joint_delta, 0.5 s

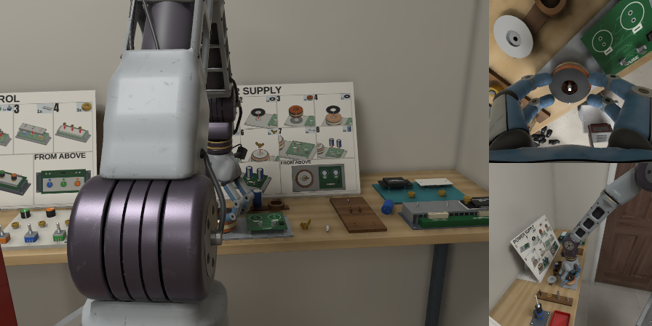R joints -27 35 111 0 32 122, 762 235 41, 2 2 -100, -9 -100 -2, 50, tips 19 -33 135, 18 33 133, -18 33 132, -18 -34 134. Torso joints 380. Base. Camera -15 -300 476, 81 49 -32, 51 -86 -2

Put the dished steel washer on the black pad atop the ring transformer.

R500479497500524500503t500499499i500502501m500501501r500499500 B500500500
